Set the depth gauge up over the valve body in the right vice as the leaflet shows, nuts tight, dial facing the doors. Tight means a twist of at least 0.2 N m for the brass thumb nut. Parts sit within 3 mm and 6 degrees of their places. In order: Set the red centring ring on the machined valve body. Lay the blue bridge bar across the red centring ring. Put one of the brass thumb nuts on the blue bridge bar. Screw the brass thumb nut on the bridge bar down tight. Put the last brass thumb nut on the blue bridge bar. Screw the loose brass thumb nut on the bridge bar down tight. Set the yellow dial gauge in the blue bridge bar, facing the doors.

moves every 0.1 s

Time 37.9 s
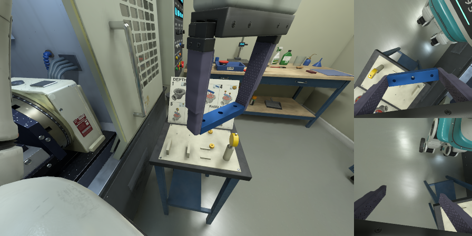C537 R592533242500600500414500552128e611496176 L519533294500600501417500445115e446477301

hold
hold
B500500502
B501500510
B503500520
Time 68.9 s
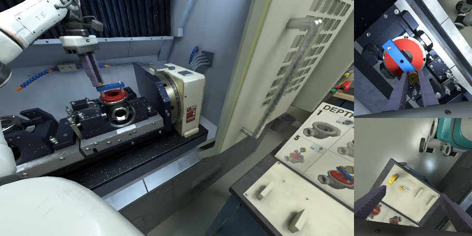C537 R591533242500600500414500552128e611496176 L413548375500600500490500400025e397514309

L501501501500556500500
L501501501500556500500
L501501501499556500500
L501501501499556501500e501498500
L501501501500556501500
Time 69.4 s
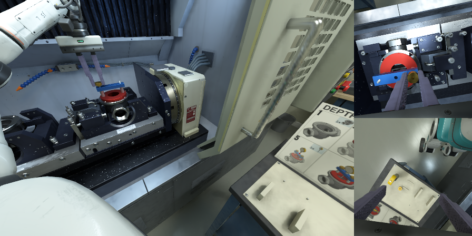C537 R591533242500600500414500552128e611496176 L413548374500600500413500450025e397513309

L501501501500552500500
L501500501500533500500
hold
L501500501500502500500
hold
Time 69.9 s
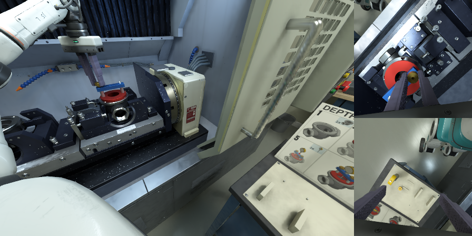C537 R591533242500600500414500552128e611496176 L413548374500600500400500510025e397514309

hold
L501501501500500500510
L501501501500500500508
hold
hold
L500500500500495500500
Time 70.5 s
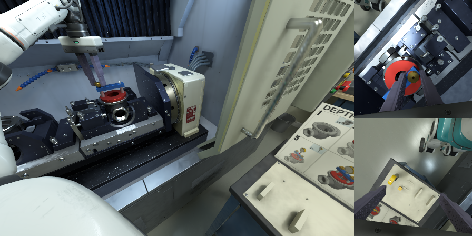C537 R591533242500600500414500552128e611496176 L413549375500600500400500509033e396514309

L500499500500474500500e501495498
L500499500501453500500
L500499500501443500500
L500500500500441500500
L500501500500441500500
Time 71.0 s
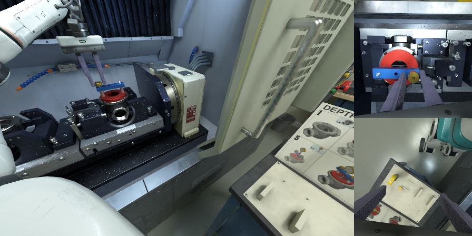C537 R591533242500600500414500552128e611496176 L413548375500600500433500426033e397513309

L500500500500441500500
L500500499500441499500e499497497
L500500500501441499500
L500499500501441500500
L500500500500441500500
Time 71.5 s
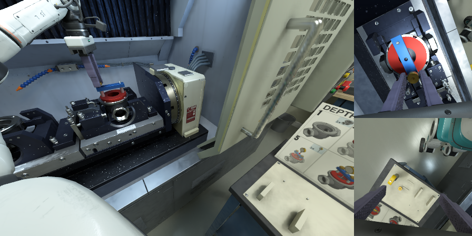C537 R591533242500600500414500552128e611496176 L413548375500600500538500407033e397512308

L500500500500441500500
L500500500501441500500e499498498
L500500500501441500500
L500499500501441500500
L500500500500441500500
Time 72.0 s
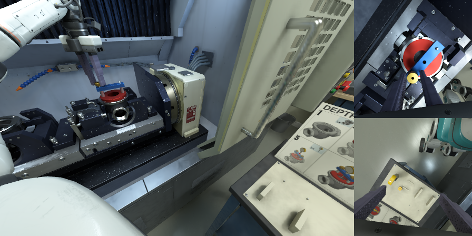C537 R591533242500600500414500552128e611496176 L413548375500600501598501483033e397512308

L500500500500441499500e500497499
L500500500501441500500
L500500500501442500500
L500500500500442500500
L500500500500441500500
